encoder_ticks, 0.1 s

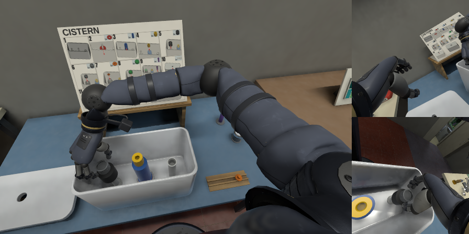R joints 82 14 -92 91 109 -64 -54, 414 86 193, 4 -3 -100, -56 82 -5, 50, tips 15 16 124, 24 78 125, 8 83 125, -10 39 64, -22 40 58. L joints -51 62 64 125 -70 40 161, 429 381 364, 47 -36 -81, -77 28 -57, 65, tips 15 -6 124, 21 -86 126, 4 -87 126, -13 -87 122, -27 -87 110. Torso joints 701. Base. Head -26 49. Camera 120 -34 669, 59 -28 -76, -44 -90 0
2980,2204,1003,3083,3286,1325,1431,50,15,16,124,24,78,125,8,83,125,-10,39,64,-22,40,58,1467,2755,2781,3472,1246,2498,3874,65,15,-6,124,21,-86,126,4,-87,126,-13,-87,122,-27,-87,110,701,0,0,2048,1754,2609

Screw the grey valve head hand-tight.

2966,2108,1024,2949,3342,1125,1123,48,16,16,124,23,78,125,7,79,126,-10,40,66,-22,40,58,1467,2754,2781,3472,1248,2498,3872,65,15,-6,124,21,-86,126,4,-87,126,-13,-87,122,-27,-89,109,701,0,0,2048,1755,2609
